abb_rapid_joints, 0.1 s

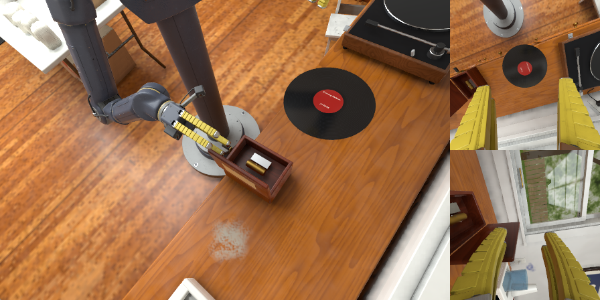R joints 7 20 -24 131 16 -45 134, 569 -100 240, 90 43 0, 11 -24 96, 68. L joints 90 61 -66 129 -128 138 -153, 422 317 363, 0 0 -100, -17 99 0, 110. Camera 864 -138 790, -44 7 -89, 45 88 -15
T_ROB_R: MoveAbsJ [6.6,19.6,-23.5,131.5,15.9,-45.2,134.5], vmax, fine, tool0;
T_ROB_R: g_MoveTo 68.4;
T_ROB_L: MoveAbsJ [89.8,60.9,-66.5,128.6,-127.8,138.4,-152.8], vmax, fine, tool0;
T_ROB_L: g_MoveTo 110.1;

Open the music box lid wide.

T_ROB_R: MoveAbsJ [5.1,20.9,-22.4,133.1,16.4,-44.9,134.5], vmax, fine, tool0;
T_ROB_R: g_MoveTo 67.8;
